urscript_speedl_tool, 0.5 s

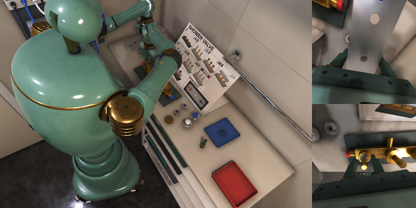R 10 872 858, 0 100 0, 70 0 -71, 40. L -14 854 1050, 0 100 0, -70 0 72, 84. Base. Camera 1762, 5 84 55, 100 -6 0

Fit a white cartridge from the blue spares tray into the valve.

speedl(in_tool([0.000, 0.002, -0.033, 0.00, 0.00, 0.00]), a=5) # right
rq_move(162) # right
speedl(in_tool([0.000, 0.000, 0.000, 0.00, 0.00, 0.00]), a=5) # left
rq_move(85) # left
set_base([0.000, 0.000, 0.000])
